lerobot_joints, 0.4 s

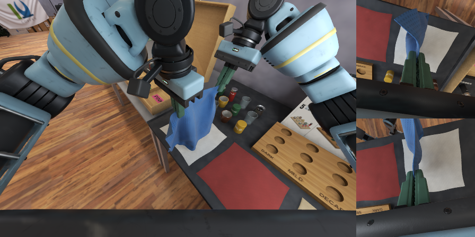R joints 109 26 -53 78 103 -115 -70, 521 -135 1096, -27 33 -90, 78 63 0, 2. L joints 117 12 -65 105 95 -110 -138, 410 -2 1093, 6 -8 -100, 78 63 0, 2. Torso joints 416. Base. Head 0 49. Camera 187 0 1320, 66 0 -75, 0 -100 0
{"right_j1.pos": 109.0, "right_j2.pos": 25.8, "right_j3.pos": -53.2, "right_j4.pos": 77.8, "right_j5.pos": 103.5, "right_j6.pos": -115.3, "right_j7.pos": -69.6, "right_grip.pos": 2, "left_j1.pos": 117.5, "left_j2.pos": 11.9, "left_j3.pos": -65.0, "left_j4.pos": 104.5, "left_j5.pos": 94.6, "left_j6.pos": -109.8, "left_j7.pos": -137.9, "left_grip.pos": 2, "t1.pos": 415.9, "forward.pos": 0.0, "left.pos": 0.0, "turn_left.pos": 0.0, "pan.pos": 0.1, "tilt.pos": 48.7}

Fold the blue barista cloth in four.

{"right_j1.pos": 108.6, "right_j2.pos": 25.8, "right_j3.pos": -53.3, "right_j4.pos": 77.7, "right_j5.pos": 103.3, "right_j6.pos": -115.2, "right_j7.pos": -69.9, "right_grip.pos": 0, "left_j1.pos": 119.4, "left_j2.pos": 14.6, "left_j3.pos": -67.9, "left_j4.pos": 106.9, "left_j5.pos": 97.1, "left_j6.pos": -106.6, "left_j7.pos": -137.3, "left_grip.pos": 5, "t1.pos": 418.1, "forward.pos": 0.0, "left.pos": 0.2, "turn_left.pos": 0.0, "pan.pos": 0.1, "tilt.pos": 48.7}
